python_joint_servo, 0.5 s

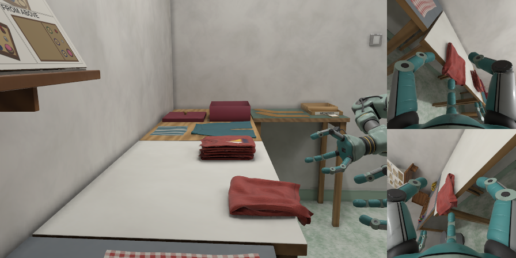R joints 65 53 -100 135 -3 -85 -57, 534 -171 78, 97 22 -14, -13 -3 -99, 106, tips 0 -60 146, 53 31 147, -54 31 147. L joints 51 53 -83 136 -2 -83 -68, 530 175 77, 97 -19 -14, 13 -3 99, 74, tips 0 45 147, 39 -23 147, -39 -23 147. Torso joints 237. Base. Camera 819 861 368, 10 -98 -20, -100 -9 -2
right.servo_j([1.133, 0.930, -1.743, 2.350, -0.048, -1.483, -1.003])
right.gripper.move(0.106)
right.move_thumb(0.000, -0.060, 0.146)
right.move_index(0.053, 0.031, 0.147)
right.move_middle(-0.054, 0.031, 0.147)
left.servo_j([0.883, 0.929, -1.445, 2.367, -0.038, -1.445, -1.190])
left.gripper.move(0.074)
left.move_thumb(0.000, 0.045, 0.147)
left.move_index(0.039, -0.023, 0.147)
left.move_middle(-0.039, -0.023, 0.147)
torso.move(0.237)
base.move(0.000, 0.000, 0.000)

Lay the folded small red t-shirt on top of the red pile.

right.servo_j([1.058, 0.835, -1.744, 2.262, -0.139, -1.522, -0.966])
right.gripper.move(0.085)
right.move_thumb(0.000, -0.054, 0.146)
right.move_index(0.043, 0.025, 0.147)
right.move_middle(-0.044, 0.025, 0.147)
left.servo_j([0.832, 0.851, -1.464, 2.281, -0.155, -1.441, -1.161])
left.gripper.move(0.081)
left.move_thumb(0.000, 0.048, 0.147)
left.move_index(0.042, -0.024, 0.147)
left.move_middle(-0.042, -0.024, 0.147)
